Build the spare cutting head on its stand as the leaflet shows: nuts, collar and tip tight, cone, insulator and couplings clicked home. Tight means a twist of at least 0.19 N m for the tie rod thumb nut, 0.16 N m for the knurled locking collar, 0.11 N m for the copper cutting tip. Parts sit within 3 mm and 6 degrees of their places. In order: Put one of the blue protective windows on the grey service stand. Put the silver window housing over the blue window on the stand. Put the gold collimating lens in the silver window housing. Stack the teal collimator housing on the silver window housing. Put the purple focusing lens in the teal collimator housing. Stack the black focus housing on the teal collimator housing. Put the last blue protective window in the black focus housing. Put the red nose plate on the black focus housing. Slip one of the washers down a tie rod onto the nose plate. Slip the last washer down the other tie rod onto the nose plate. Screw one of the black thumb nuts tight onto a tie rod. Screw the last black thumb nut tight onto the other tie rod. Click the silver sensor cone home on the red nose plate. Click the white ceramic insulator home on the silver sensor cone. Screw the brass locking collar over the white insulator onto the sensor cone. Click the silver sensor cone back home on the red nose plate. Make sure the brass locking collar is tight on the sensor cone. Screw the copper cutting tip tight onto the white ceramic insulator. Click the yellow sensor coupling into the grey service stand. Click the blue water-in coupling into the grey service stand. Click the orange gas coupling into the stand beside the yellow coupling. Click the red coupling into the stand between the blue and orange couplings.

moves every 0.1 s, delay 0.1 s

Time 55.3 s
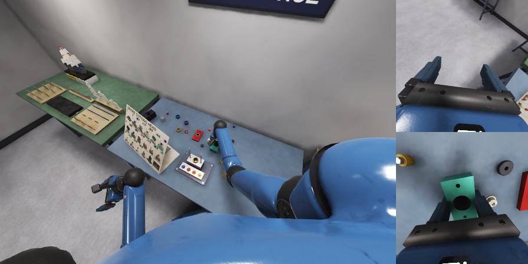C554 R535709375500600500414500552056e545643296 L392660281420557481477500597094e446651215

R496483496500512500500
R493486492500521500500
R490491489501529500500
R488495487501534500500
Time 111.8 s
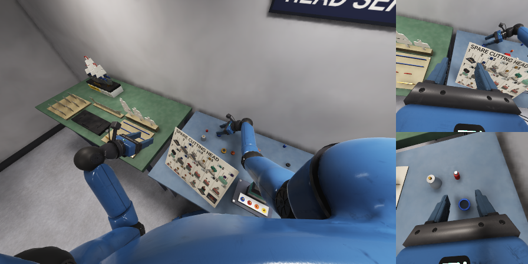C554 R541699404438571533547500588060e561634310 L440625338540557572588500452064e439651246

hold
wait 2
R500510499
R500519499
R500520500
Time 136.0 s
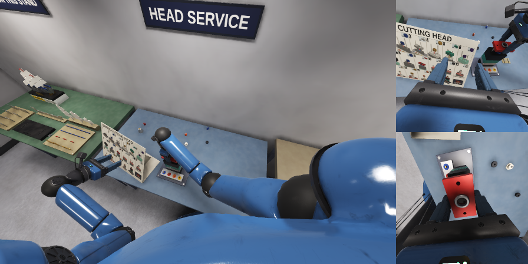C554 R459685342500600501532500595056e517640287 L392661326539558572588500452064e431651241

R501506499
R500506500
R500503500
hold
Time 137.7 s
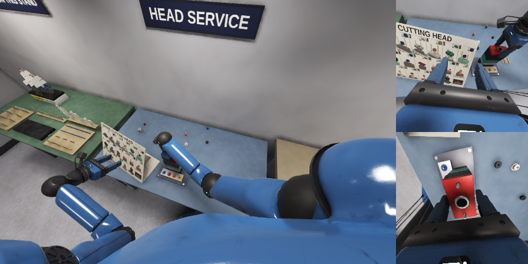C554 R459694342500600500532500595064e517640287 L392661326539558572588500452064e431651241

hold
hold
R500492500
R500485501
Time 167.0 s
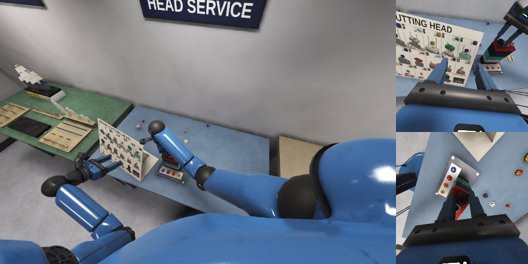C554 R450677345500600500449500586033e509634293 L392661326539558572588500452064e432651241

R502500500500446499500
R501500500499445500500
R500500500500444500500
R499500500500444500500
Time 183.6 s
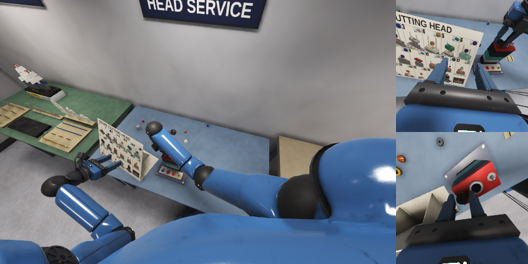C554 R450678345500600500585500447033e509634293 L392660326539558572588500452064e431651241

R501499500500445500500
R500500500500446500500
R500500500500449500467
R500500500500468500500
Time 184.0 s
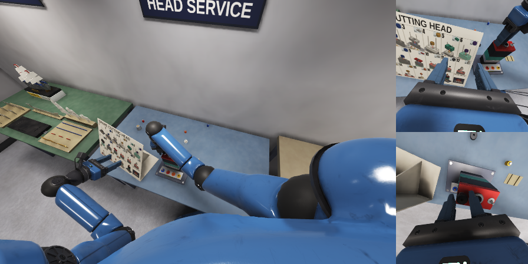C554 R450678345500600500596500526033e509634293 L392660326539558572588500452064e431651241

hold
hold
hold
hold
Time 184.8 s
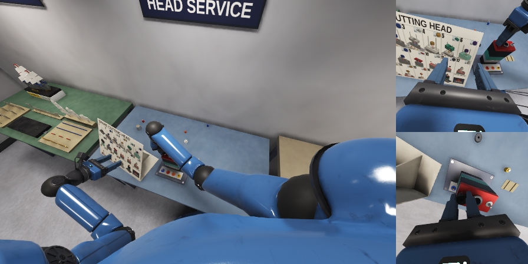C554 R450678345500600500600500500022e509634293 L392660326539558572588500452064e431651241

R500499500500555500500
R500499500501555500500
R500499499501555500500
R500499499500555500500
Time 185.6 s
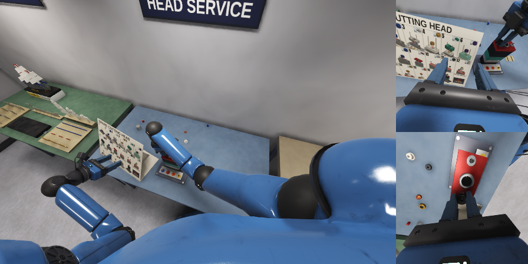C554 R450678345500600500488500401022e509634293 L392660326539558572588500452064e431651241

R500499499500555500500
R500499499500554500500
R500499499500555500500
R500499499500555500500
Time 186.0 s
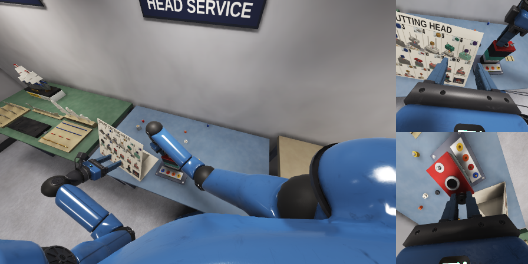C554 R450678345500600500418500443022e509634293 L392660326539558572588500452064e431651241

R500499499500555500500
R500500499500555500500
R500500499500555500500
R500500499500555500500
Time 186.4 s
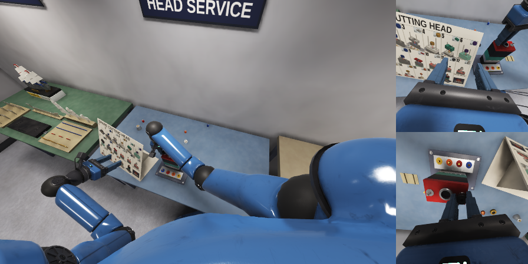C554 R450678345500600500406500534022e509634293 L392660326539558572588500452064e431651241

R500500499500555500500
R500500499500555500500
R500500499500555500500
R500500499500555500500
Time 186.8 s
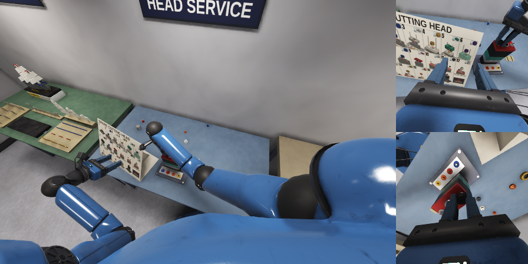C554 R450678345500600500454500589022e509634293 L392660326539558572588500452064e431651241

R499500499500554500500
R499500499500555500500
R499500499500551500500
R499500499500531500500
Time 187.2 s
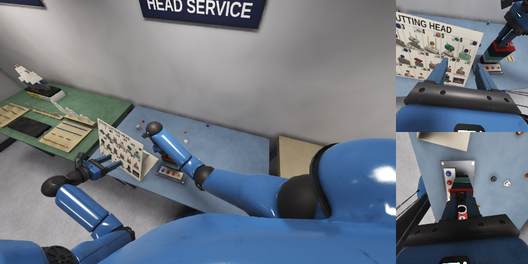C554 R450678345500600500533500594022e509634293 L392660326539558572588500452064e431651241

R499500499500511500500
hold
hold
R500500499500499500511
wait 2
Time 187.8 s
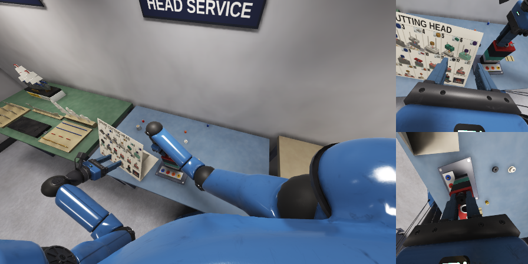C554 R450678345500600500542500591022e509634292 L392660326539558572588500452064e431651241

hold
hold
R500499500
R500499500500496500500
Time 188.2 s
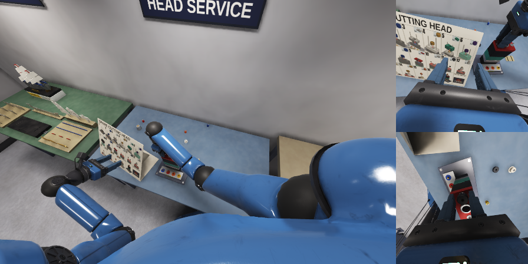C554 R450678345500600500542500591033e509634293 L392660326539558572588500452064e431651241

R500500500500477500500
R500500500500456500500
R500500500500447500500
R500499500500445500500
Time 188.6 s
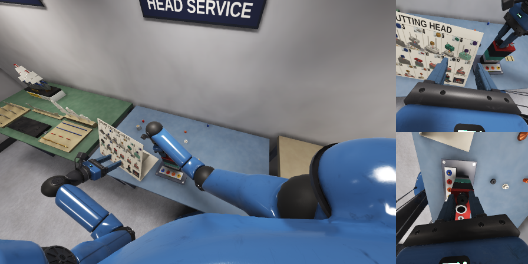C554 R450678345500600500487500599033e509634293 L392660326539558572588500452064e431651241

R500499500500445500500
R500500500500445500500
R501500500500445500500
R501500500500445500500
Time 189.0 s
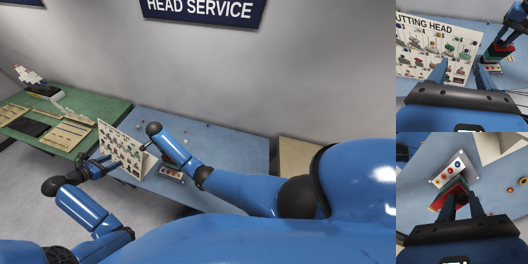C554 R450678345500600500411500546033e509634293 L392660326539558572588500452064e431651241

R500500500500445500500
R500500500500445499500
R500499500500446499500
R500499500500445500500
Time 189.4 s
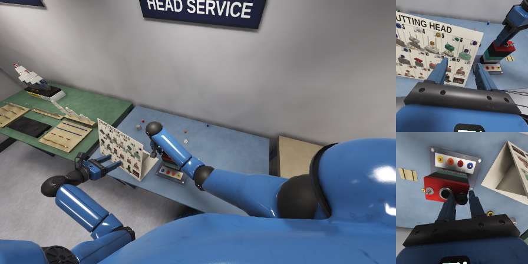C554 R450678345500600500406500465033e509634293 L392660326539558572588500452064e431651241

R500500500500445500500
R500500500500445500500
R500499499500445500500
R500499500500445500500
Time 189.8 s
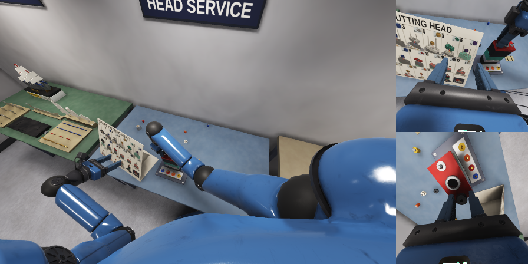C554 R450678345500600500455500411033e509634293 L392660326539558572588500452064e431651241

R500500500500445500500
R500500500500446500500
R501500500500445500500
R501500500500445499500
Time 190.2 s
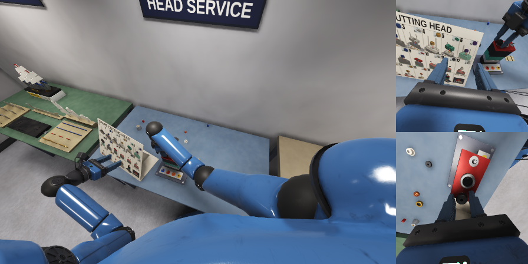C554 R450678345500600500537500407033e509634293 L392660326539558572588500452064e431651241

R500500500500445500500
R500499499500445500500
R500499499500445500500
R500500500500445500500
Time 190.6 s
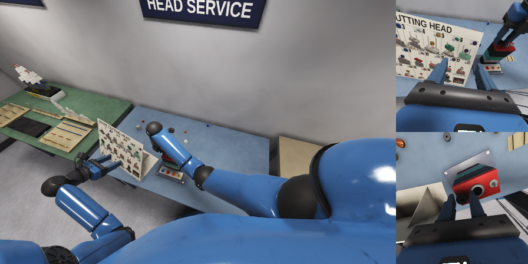C554 R450678345500600500597500476033e509634293 L392660326539558572588500452064e431651241

R500500500500445500500
R500500500500449500467
R500499500500469500500
R500499500500490500500
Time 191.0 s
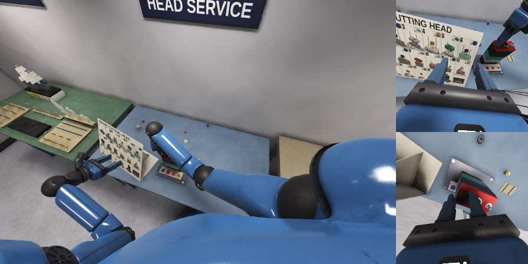C554 R450678345500600500594500534033e509634293 L392660326539558572588500452064e431651241

hold
hold
hold
R500500500500504500500
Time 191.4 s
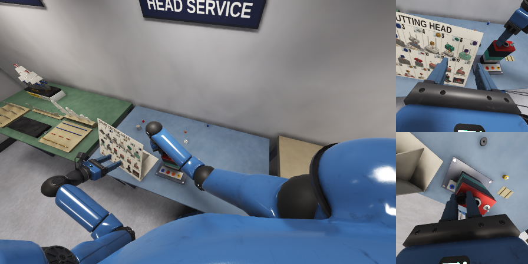C554 R450678345501600500594499535022e508634293 L392660326539558572588500452064e431651241

R500500500500523500500
R500500500500544500500
R500500500500553500500
R500500500500555500500
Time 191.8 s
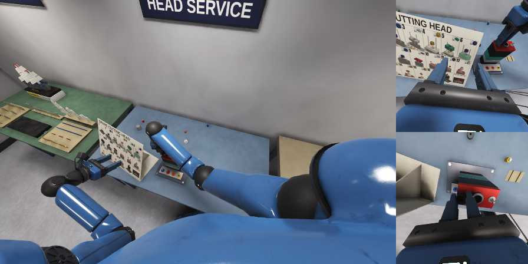C554 R450678345500600500598499480022e509634293 L392660326539558572588500452064e431651241

R500500500501555500500
R500500500501555500500
R500500499500555500500
R500500499500555500500
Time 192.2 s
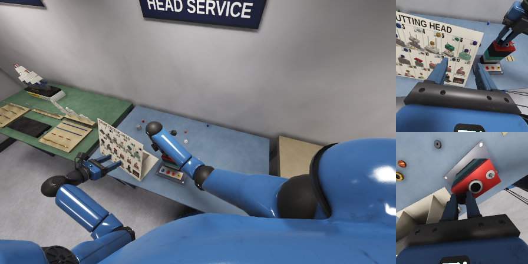C554 R450678345500600500540500408022e509634293 L392660326539558572588500452064e431651241

R500500499500555500500
R500500499500555500500
R500500499500555500500
R500500499500555500500
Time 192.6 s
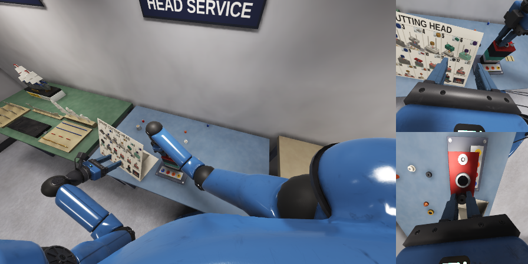C554 R450678345500600500468500405022e509634293 L392660326539558572588500452064e431651241

R500500499500555500500
R500500499500555500500
R500500499500554500500
R500500499500554500500
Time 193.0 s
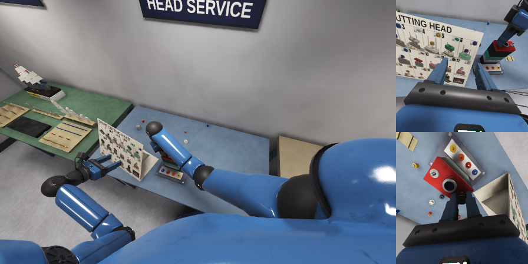C554 R450678345500600500404500471022e509634293 L392660326539558572588500452064e431651241

R500500499500555500500
R500500499500555500500
R500500499500555500500
R500500499500555500500
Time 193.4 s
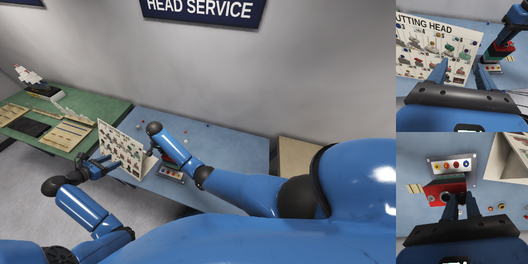C554 R450678345500600500410500543022e509634293 L392660326539558572588500452064e431651241

R500500499500555500500
R500500499500555500500
R499500499500555500500
R499500499500555500500
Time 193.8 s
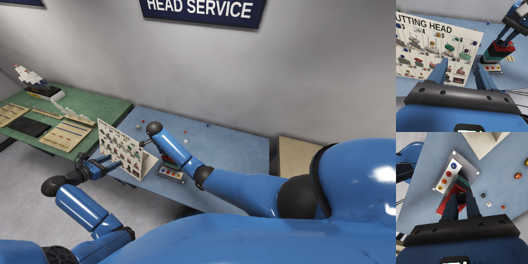C554 R450678345500600500473500596022e509634293 L392660326539558572588500452064e431651241

R499500499500555500500
R499500499500551500500
R499500499500531500500
hold
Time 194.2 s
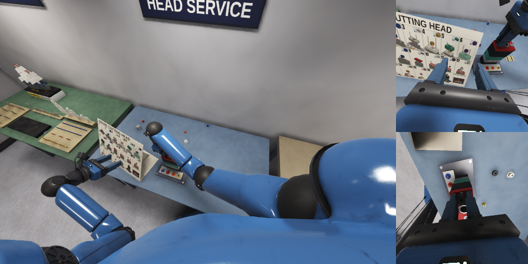C554 R450678345500600500541500591022e509634293 L392660326539558572588500452064e431651241

hold
R499500499500500500500
hold
hold
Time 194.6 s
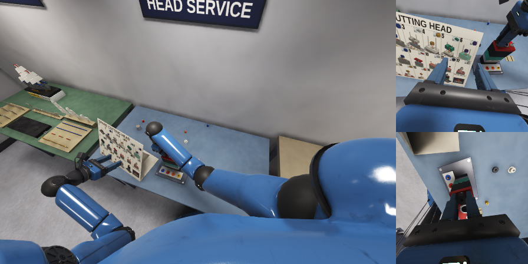C554 R450678345500600500541500591022e509634292 L392660326539558572588500452064e431651241

R499500499500499500511
hold
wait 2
R500500500
hold
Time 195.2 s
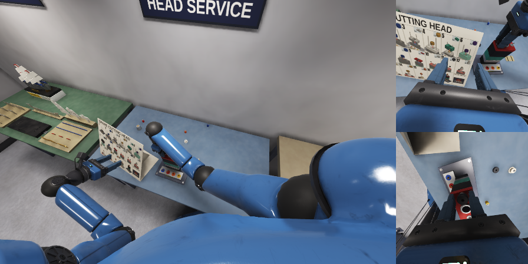C554 R450678345500600500541500591033e509634293 L392660326539558572588500452064e431651241

R501500500500496500500
R501500500500477500500
R500500500500456500500
R500500500500447500500
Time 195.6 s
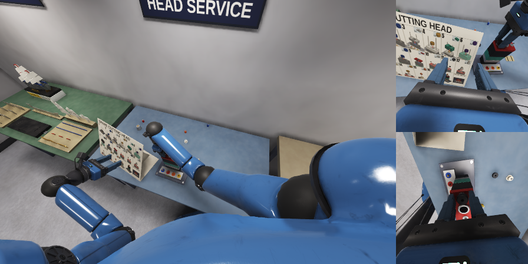C554 R450678345500600500497500600033e509634292 L392660326539558572588500452064e431651241

R500499500500445500500
R500499500500445500500
R500500500500445500500
R500500500500445500500
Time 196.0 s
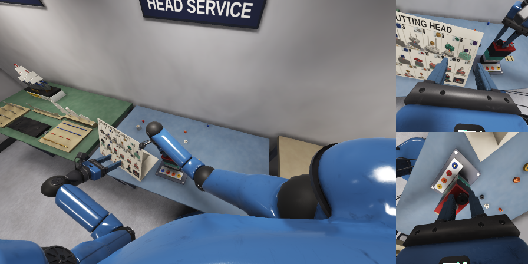C554 R450678345500600500430500571033e509634293 L392660326539558572588500452064e431651241

R500500500500445500500
R500500500500445500500
R500499500500445500500
R500499500500445499500
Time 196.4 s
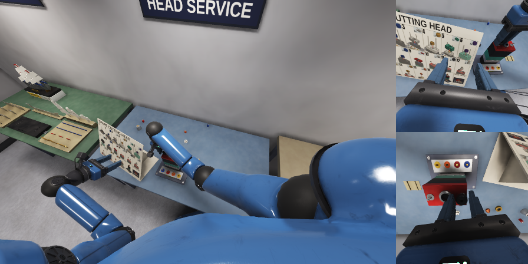C554 R450678345500600500400500495033e509634293 L392660326539558572588500452064e431651241

R500500500500445499500
R500500499500445500500
R501499500500445500500
R501499500500446500500
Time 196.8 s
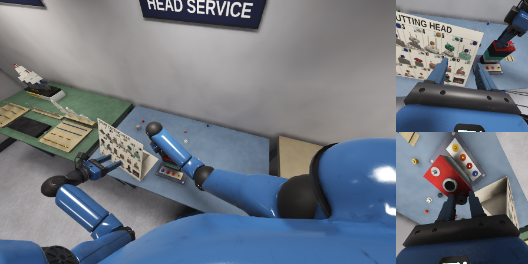C554 R450678345500600500438500422033e509634293 L392660326539558572588500452064e431651241

R500500500500446500500
R500500500500445500500
R500500500500445500500
R500500500500445500500
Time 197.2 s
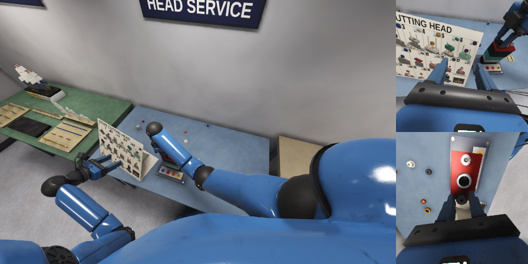C554 R450678345500600500517500401033e509634293 L392660326539558572588500452064e431651241

R500500499500445500500
R500499499500445500500
R500500500500445500500
R500500500500445500500
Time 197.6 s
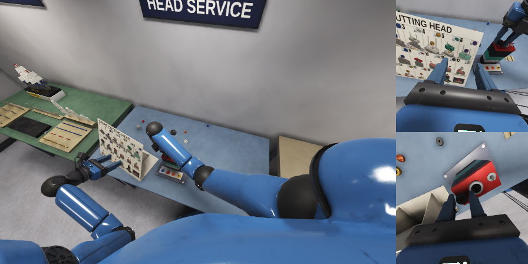C554 R450678345500600500585500448033e509634293 L392660326539558572588500452064e431651241

R500499500500445500500
R500500500500445500500
R500500500500449500467
R501499500500469500500
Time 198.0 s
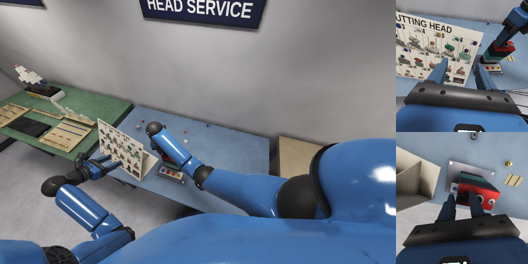C554 R450678345500600500596500527033e509634293 L392660326539558572588500452064e431651241

R501499500500490500500
R500500500
hold
hold
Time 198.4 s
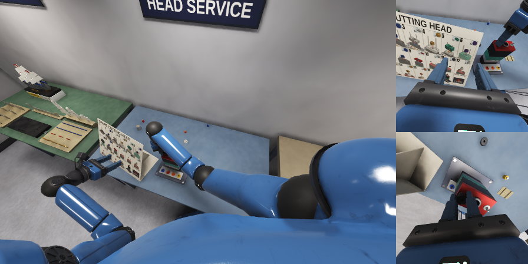C554 R450678345500600500594500535022e509634293 L392660326539558572588500452064e431651241

R500500500500504500500
R500500500500524500500
R500500500500546500500
R500500500501556500500
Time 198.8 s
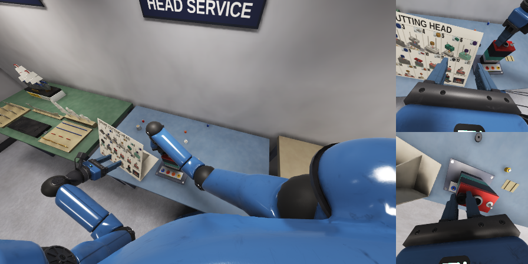C554 R450678345500600500600500499022e509634293 L392660326539558572588500452064e431651241

R500500500501558500500
R500500500500558500500
R500500500500558500500
R500500499500558500500
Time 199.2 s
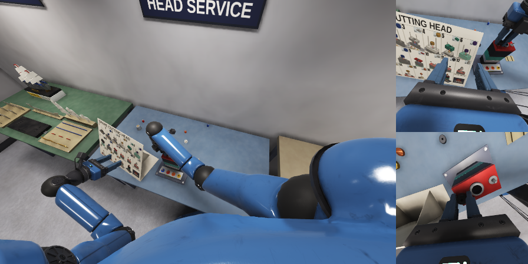C554 R450678345500600500562500422022e509634293 L392660326539558572588500452064e431651241

R500500499500557500500
R500500499500557500500
R500500499500558500500
R500500499500558500500
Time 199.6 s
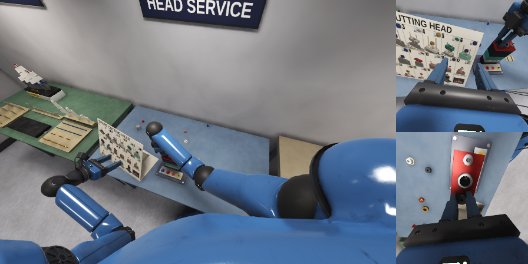C554 R450678345500600500468500405022e509634293 L392660326539558572588500452064e431651241

R500500499500558500500
R500500499500558500500
R500500499500558500500
R500500499500558500500
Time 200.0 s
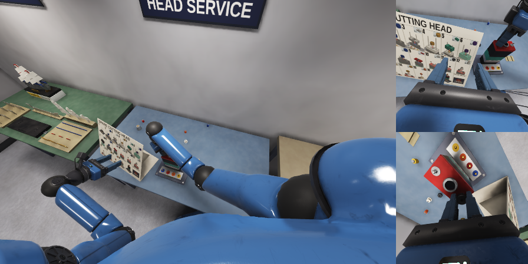C554 R450678345500600500406500465022e509634293 L392660326539558572588500452064e431651241

R500500499500555500500
R500500499500542500500
R500500499500528500500
R500500500500498500500
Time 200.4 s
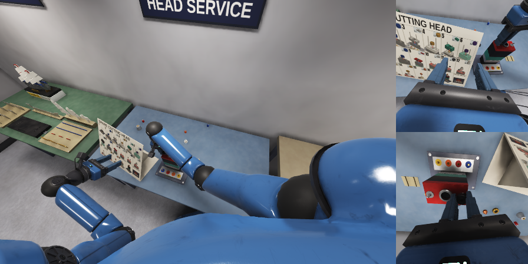C554 R450678345500600500401500516022e509634293 L392660326539558572588500452064e431651241

hold
hold
hold
hold
R500500500500512500500
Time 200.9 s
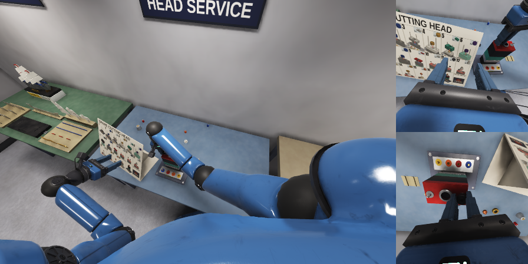C554 R450679345500600500400500507022e509634293 L392660326539558572588500452064e431651241

R500500500500525500500
R500500500500531500500
R500500500500533500500
R500500500500533500500
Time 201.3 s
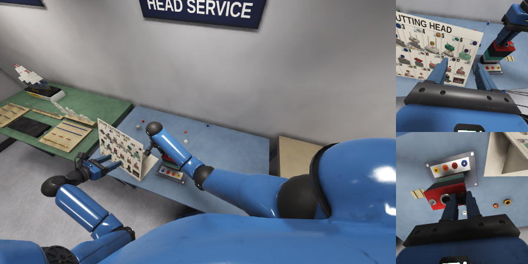C554 R450679345500600500411500546023e509634293 L392660326539558572588500452064e431651241

R500500500500531500500
R500499500500520500500
R500499500500507500510
R500500500500501500509
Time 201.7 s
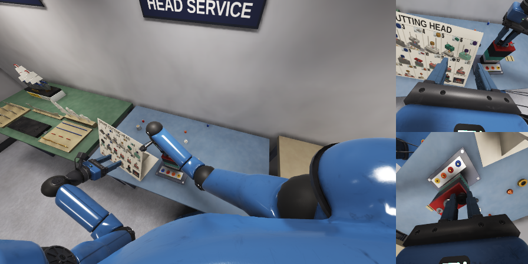C554 R450678345500600500428500570024e509634293 L392660326539558572588500452064e431651241

hold
hold
hold
hold
